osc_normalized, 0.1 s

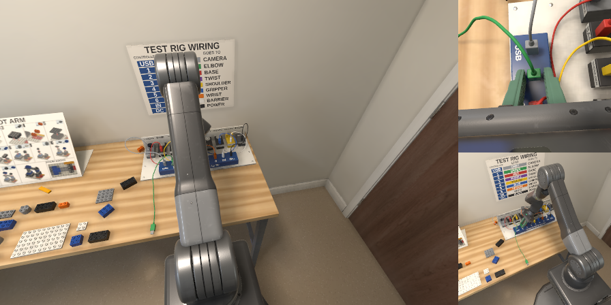R 610 100 60, 1 63 -78, 100 -1 0, 25. Base. Head -12 44. Camera -87 -17 755, 70 -15 -70, -21 -98 0

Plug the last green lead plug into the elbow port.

[0.002, -0.001, 0.109, 0.000, 0.000, 0.000, 0.55, 0.000, 0.000, 0.000, 0.000, 0.000]
